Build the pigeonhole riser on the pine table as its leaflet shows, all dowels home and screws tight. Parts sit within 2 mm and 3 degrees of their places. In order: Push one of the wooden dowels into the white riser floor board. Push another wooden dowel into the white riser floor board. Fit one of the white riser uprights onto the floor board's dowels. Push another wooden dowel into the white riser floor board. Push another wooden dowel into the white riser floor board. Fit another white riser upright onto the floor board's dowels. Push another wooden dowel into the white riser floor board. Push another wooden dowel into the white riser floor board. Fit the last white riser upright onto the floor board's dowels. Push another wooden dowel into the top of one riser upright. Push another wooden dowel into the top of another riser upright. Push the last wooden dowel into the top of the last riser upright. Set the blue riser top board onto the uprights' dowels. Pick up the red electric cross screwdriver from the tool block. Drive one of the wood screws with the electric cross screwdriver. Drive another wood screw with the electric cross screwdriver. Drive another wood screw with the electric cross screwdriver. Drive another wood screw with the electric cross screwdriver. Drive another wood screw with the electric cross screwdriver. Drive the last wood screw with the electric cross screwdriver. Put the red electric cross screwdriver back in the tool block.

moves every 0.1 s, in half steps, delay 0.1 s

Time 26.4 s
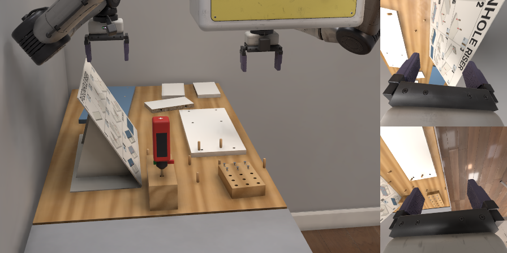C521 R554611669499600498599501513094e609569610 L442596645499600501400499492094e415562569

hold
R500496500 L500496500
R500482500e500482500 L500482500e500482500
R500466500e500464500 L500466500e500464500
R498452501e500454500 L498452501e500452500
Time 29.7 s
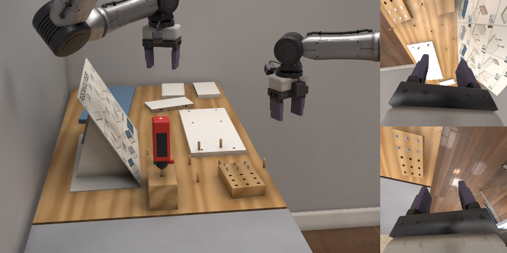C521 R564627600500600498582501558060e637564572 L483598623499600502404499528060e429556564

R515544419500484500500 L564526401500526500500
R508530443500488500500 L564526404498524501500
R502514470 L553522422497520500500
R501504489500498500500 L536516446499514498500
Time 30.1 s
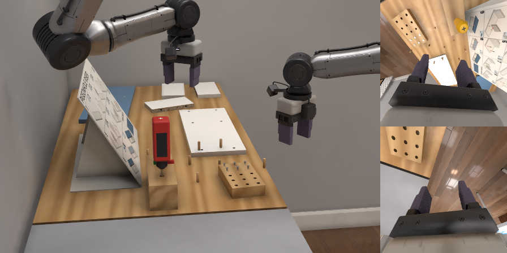C521 R566635585500600498575501566060e641566563 L496603602499600501411498545060e430561554

L517508474500508500500
R498500501 L507504489
hold
hold
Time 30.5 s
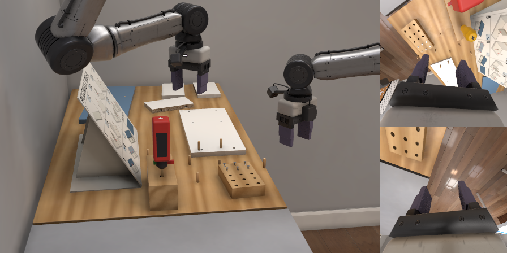C521 R567635584500600498575501566060e641566562 L500605596499600501413499549060e432563552

hold
B501500501
B505500503
B511500507
B518500511
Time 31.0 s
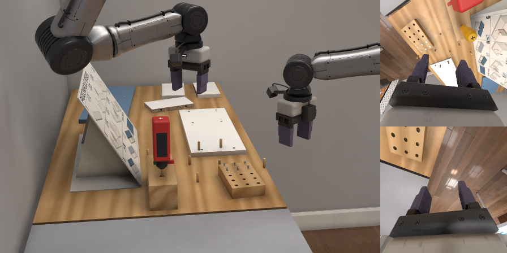C521 R566635585500600498575501567060e641566563 L499605597499600501413499549060e431563552

B524500514
B529500517
B535499520
B540498524
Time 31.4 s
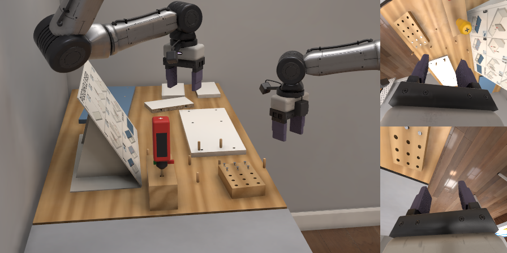C521 R563635595501600498572501569060e638566576 L495605605499600501411499546060e429563557

B545497527
B549497529
B554495532
B559493534
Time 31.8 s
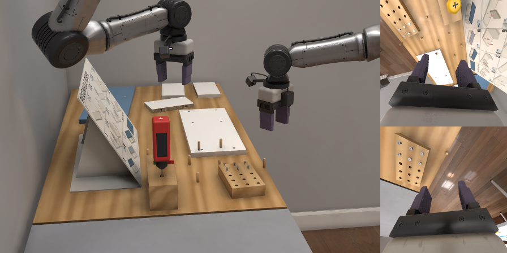C521 R557635612501600498567501574060e633566602 L489605617499600501408499540060e426563567

L501500502 B563491536
B565489538
B568487540
B570485541
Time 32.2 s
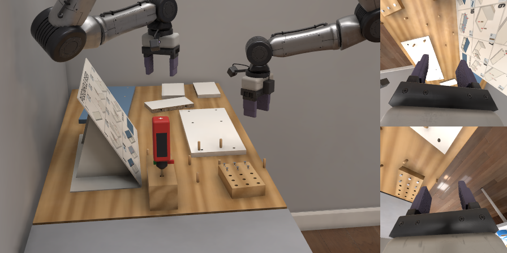C521 R547635643501600498558501581060e625566637 L479605640499600501404499529060e422563581

B572482542
B572479543
B573477543
B572475543
